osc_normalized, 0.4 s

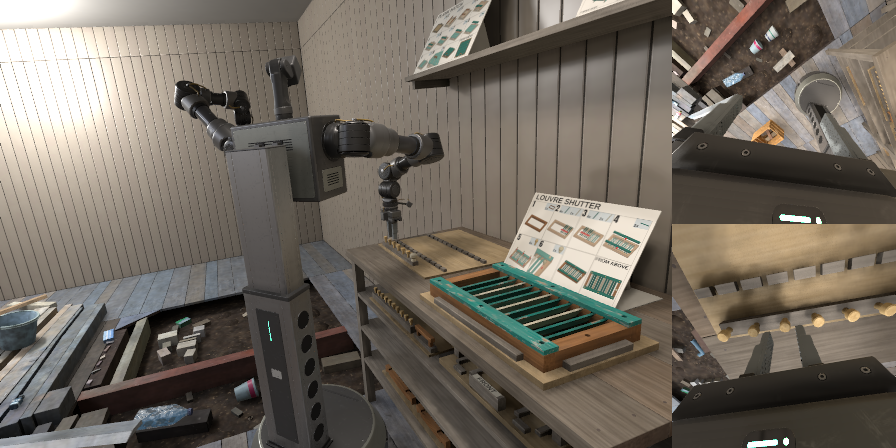R 485 -171 83, 0 0 -100, -64 -77 0, 32. L 335 493 467, 0 0 -100, 0 -100 0, 110. Base. Camera -1005 -881 560, 80 54 -24, 54 -84 -11

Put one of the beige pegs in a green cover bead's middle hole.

[0.000, -0.005, -0.128, 0.000, 0.000, 0.000, 0.41, 0.000, 0.000, 0.000, 0.000, 0.000, 0.000, -1.00, 0.000, 0.000, 0.000]
